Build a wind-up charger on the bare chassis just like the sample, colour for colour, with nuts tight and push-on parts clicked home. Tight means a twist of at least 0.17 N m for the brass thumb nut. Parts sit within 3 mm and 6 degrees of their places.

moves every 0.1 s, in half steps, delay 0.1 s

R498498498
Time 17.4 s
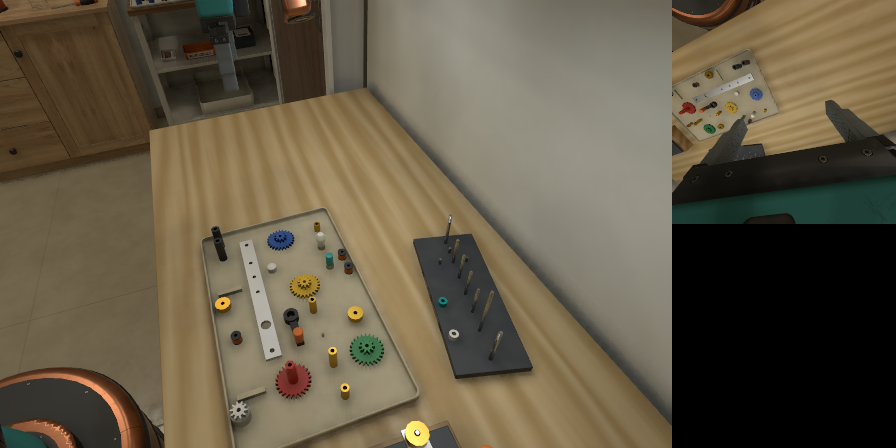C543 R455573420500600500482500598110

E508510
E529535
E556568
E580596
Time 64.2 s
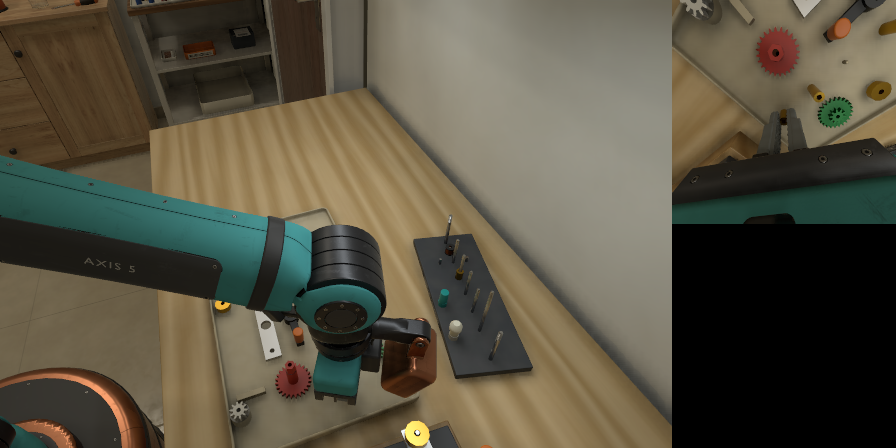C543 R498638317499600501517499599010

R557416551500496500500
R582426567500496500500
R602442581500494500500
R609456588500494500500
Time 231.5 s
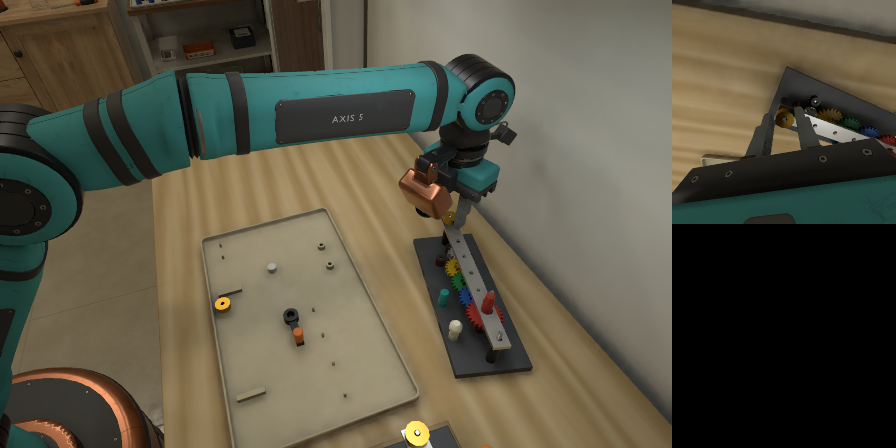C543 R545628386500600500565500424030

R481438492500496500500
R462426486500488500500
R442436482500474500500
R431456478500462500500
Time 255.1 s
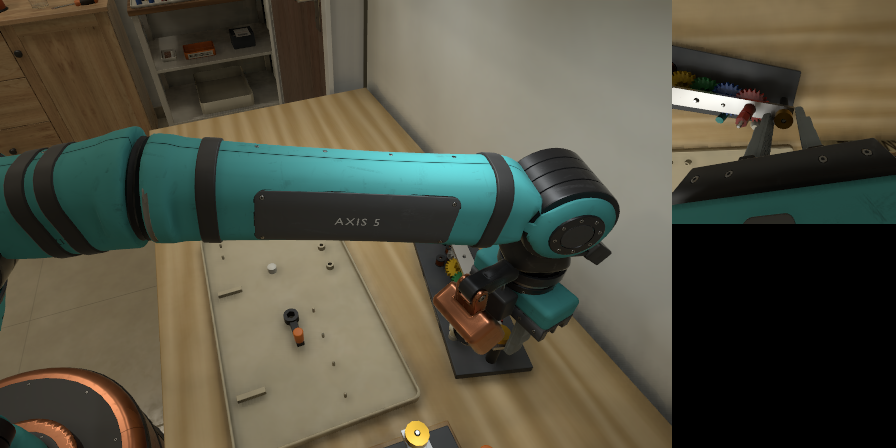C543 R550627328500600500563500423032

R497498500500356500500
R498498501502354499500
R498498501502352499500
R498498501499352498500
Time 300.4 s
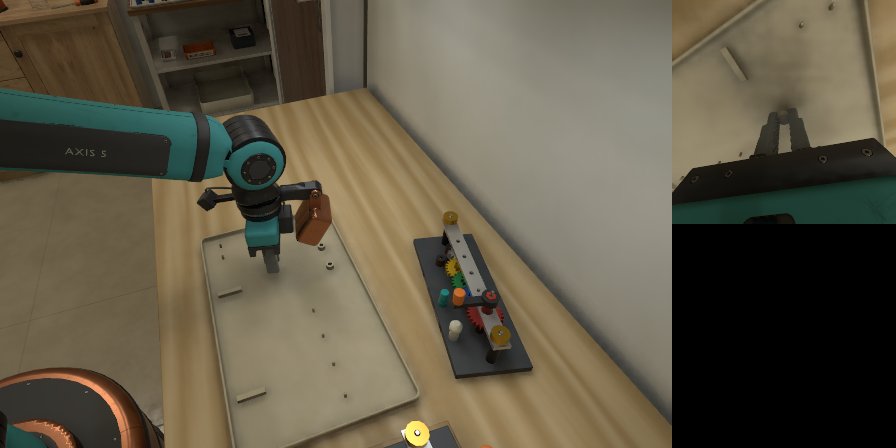C543 R469638374500600500491500600015

R600422457
R617434446
R626444441
R630452439500500500500
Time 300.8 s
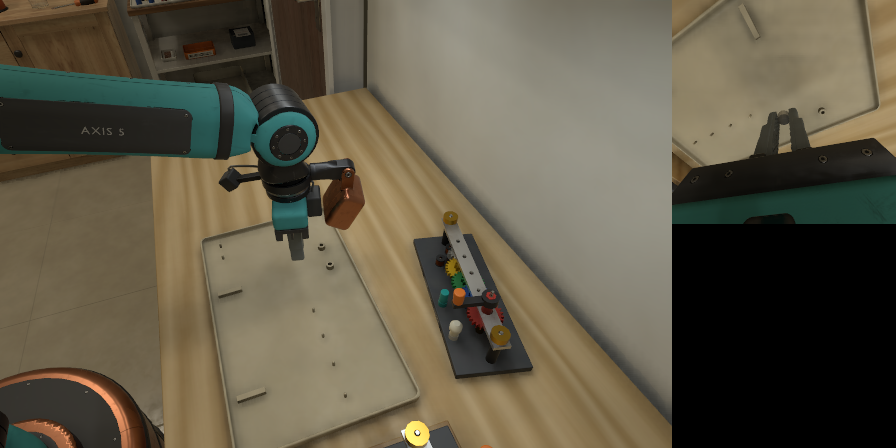C543 R482627369500600500491500600015

R630458437
R632460438
R634462438
R634462438
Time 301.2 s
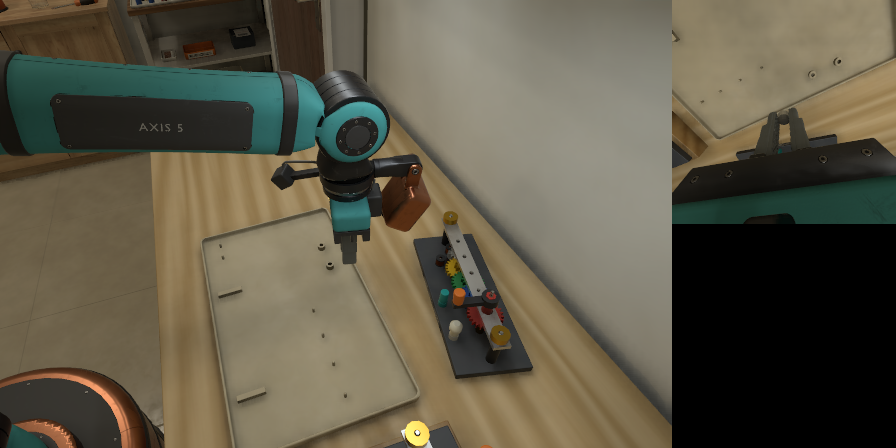C543 R503620359499600501491499600015

R632464438
R632468440
R632474444
R629484447
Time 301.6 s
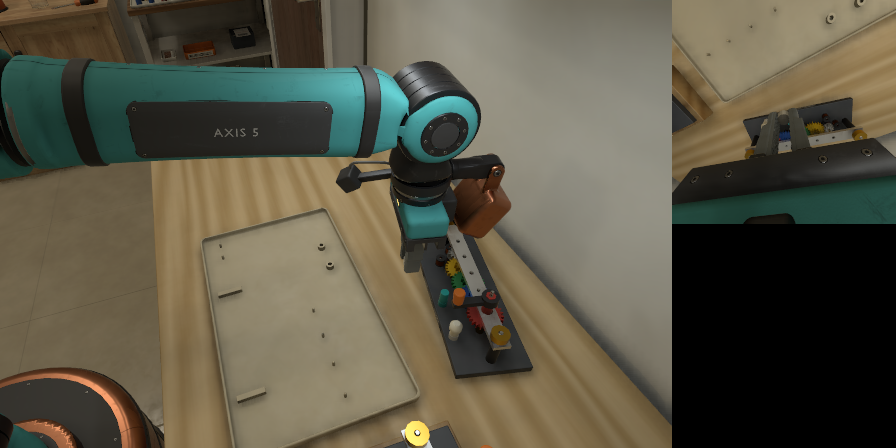C543 R525614350499600501491499600015

R621496453
R596512462
R565526474
R535524485
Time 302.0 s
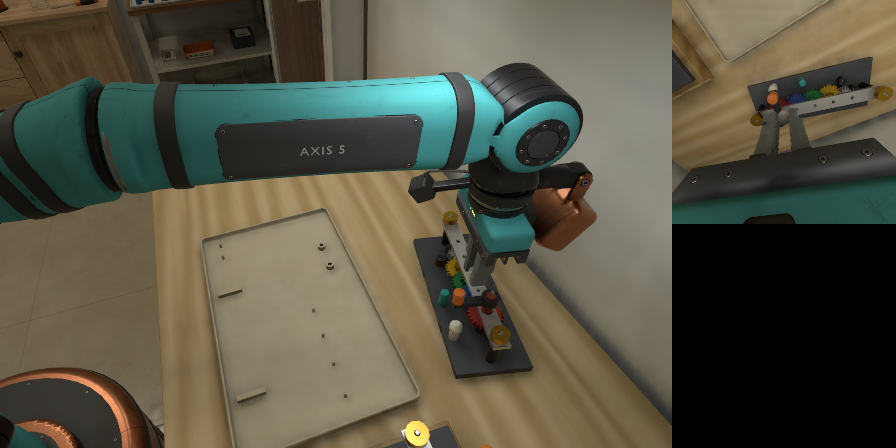C543 R546614341499600500491499600015

hold
hold
hold
hold
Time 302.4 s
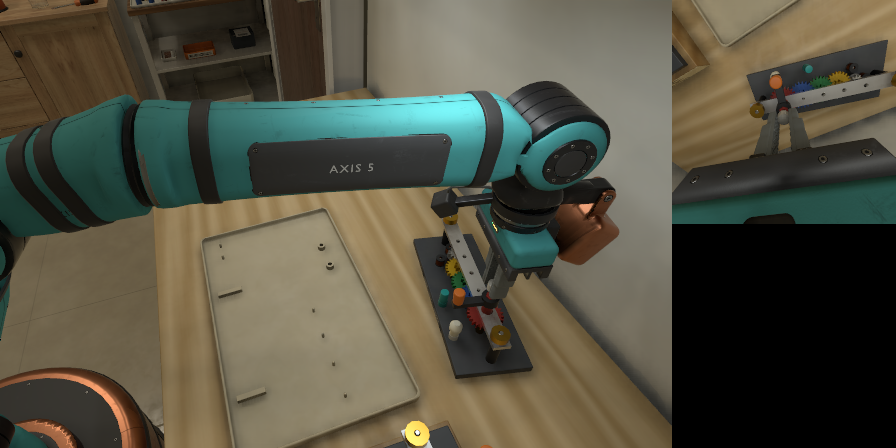C543 R549616340500600500491500600015

R500500500
R500502500
R502504500
R500506500
R500510500
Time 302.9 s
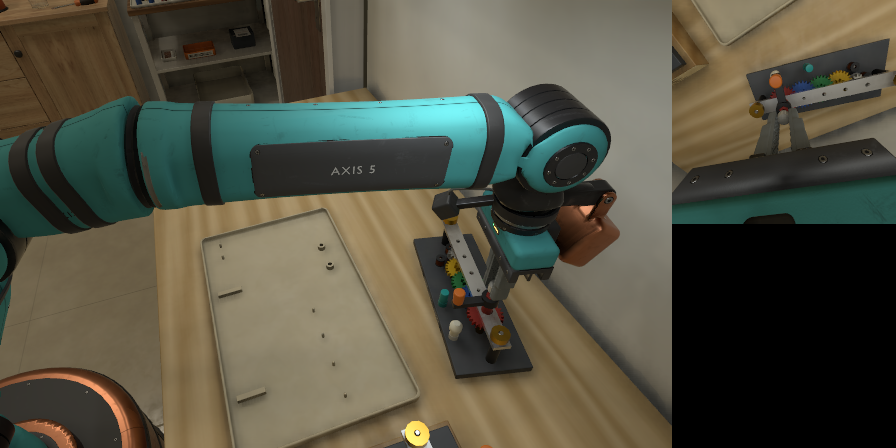C543 R549617340500600500491500600015

R500512500
R500510502
hold
hold
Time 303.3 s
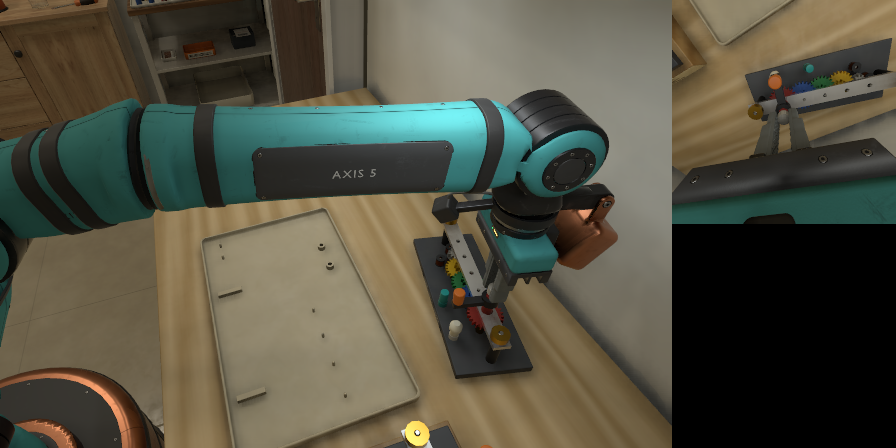C543 R549619340499600500491500600015

hold
R500500500
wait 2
R500504498
R500508496
R498512498
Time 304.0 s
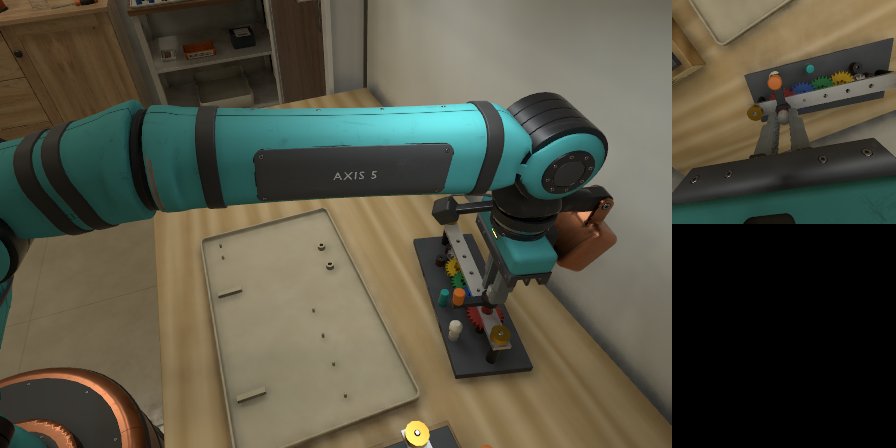C543 R549619340499600500491500600015

R498512498
hold
hold
R500510498
hold
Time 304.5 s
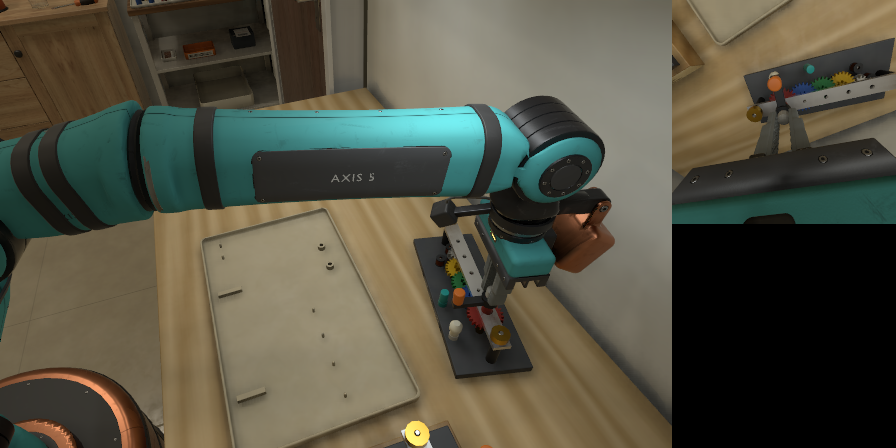C543 R549620340500600501491499600015

hold
R500504496
R500498496
R500496496
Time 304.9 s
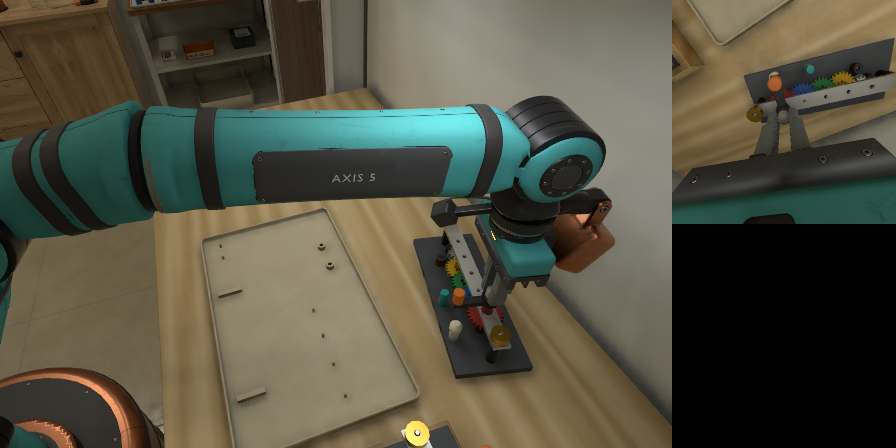C543 R549620340499600501491499600015

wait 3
R500496496498500498514
R500496496498500498507
hold
hold
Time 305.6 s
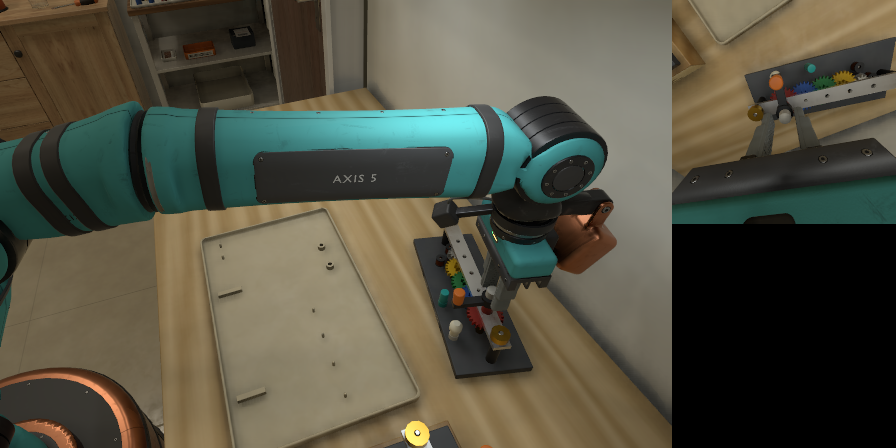C543 R550620340500600500491500600026

hold
hold
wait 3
R496496502
hold
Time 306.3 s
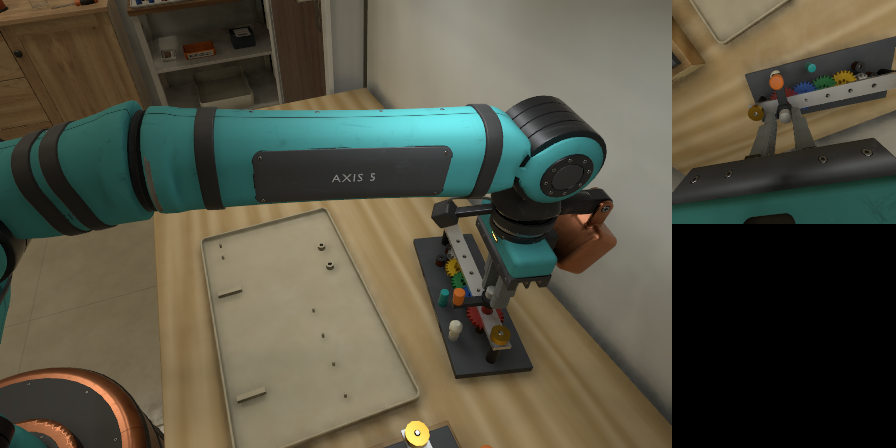C543 R550620340500600500491500600022

hold
hold
hold
R498486500
R498470500500500500509
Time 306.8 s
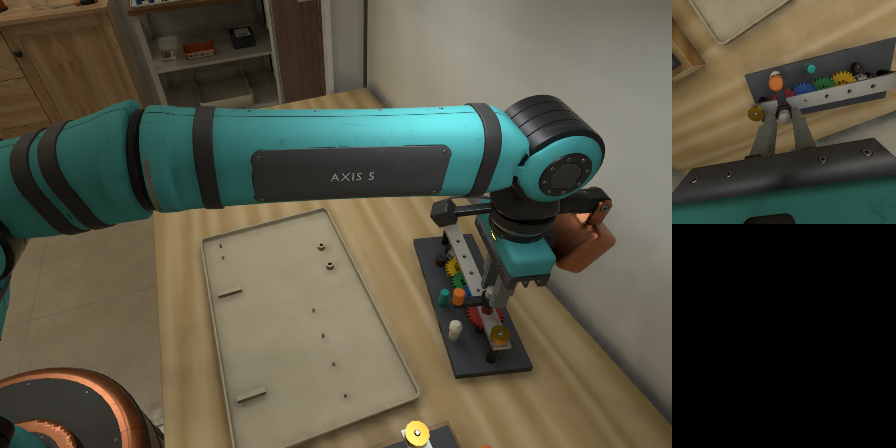C543 R549620340500600500491500600022

R500448500
R502430500500500500531
R502410500
R500398502500500500508
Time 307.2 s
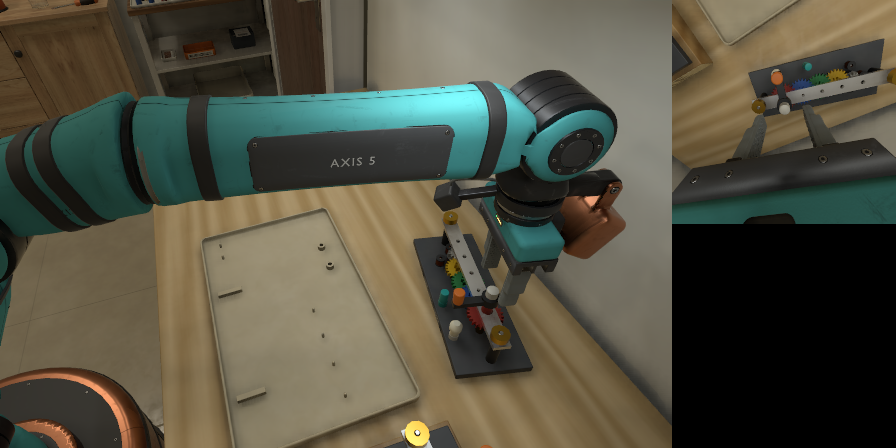C543 R550610340500600500491500600059

R498396502
R496404502
R498422500
R498440500
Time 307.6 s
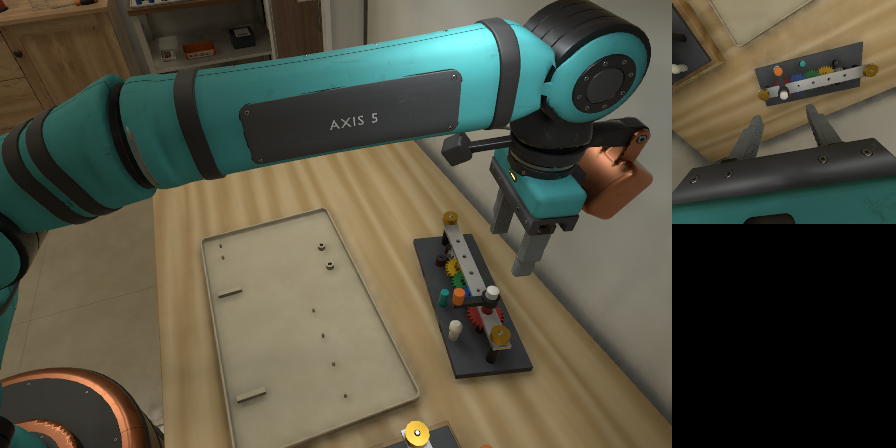C543 R550596340500600500491500600060

R498462500
hold
R496490500
hold
